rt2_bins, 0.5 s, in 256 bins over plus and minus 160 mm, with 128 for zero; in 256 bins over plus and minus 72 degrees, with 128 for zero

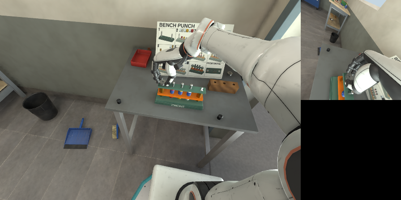R 512 207 133, 1 0 -100, 53 85 1, 22, tips 21 44 176, 34 87 178, 9 88 178, -14 61 79, -31 59 72. Base. Camera 16 171 597, 62 12 -78, 19 -98 0

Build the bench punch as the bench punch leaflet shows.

0 128 128 125 128 128 128 241 129 128 128 128 128 128 128 128 128 128 128 128 128 128 128 128 128 128
